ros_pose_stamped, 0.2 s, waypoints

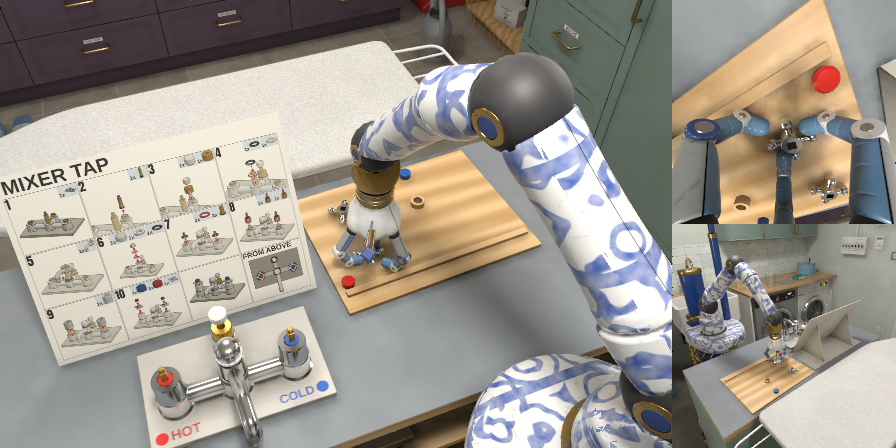R 518 148 12, 0 0 -100, 85 52 0, 37, tips 0 -26 133, 23 13 133, -23 13 133. Base. Camera -121 432 853, 64 -22 -73, -35 -94 -3
pose: {position: {x: 0.5183, y: 0.1476, z: 0.0122}, orientation: {x: -0.488, y: -0.873, z: -0.001, w: 0.001}}
gripper: {position: 0.0366}
thumb: {thumb_x: 0.0000, thumb_y: -0.0262, thumb_z: 0.1327}
index: {index_x: 0.0231, index_y: 0.0133, index_z: 0.1330}
middle: {middle_x: -0.0226, middle_y: 0.0129, middle_z: 0.1331}
base: {forward: 0.0000, left: 0.0000, turn_left: 0.000}

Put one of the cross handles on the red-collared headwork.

pose: {position: {x: 0.5183, y: 0.1475, z: 0.0122}, orientation: {x: -0.488, y: -0.873, z: -0.001, w: 0.001}}
gripper: {position: 0.0261}
thumb: {thumb_x: 0.0000, thumb_y: -0.0223, thumb_z: 0.1327}
index: {index_x: 0.0182, index_y: 0.0104, index_z: 0.1329}
middle: {middle_x: -0.0178, middle_y: 0.0099, middle_z: 0.1331}
